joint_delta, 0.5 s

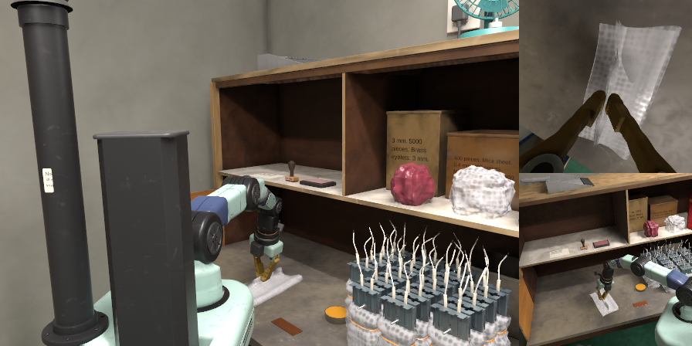R joints 11 75 43 14 50 16, 521 -45 44, 26 14 -96, -53 -81 -26, 3. Torso joints 700. Camera -567 -216 502, 98 16 -15, 15 -99 -3

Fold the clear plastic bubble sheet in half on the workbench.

R489537447494514517531
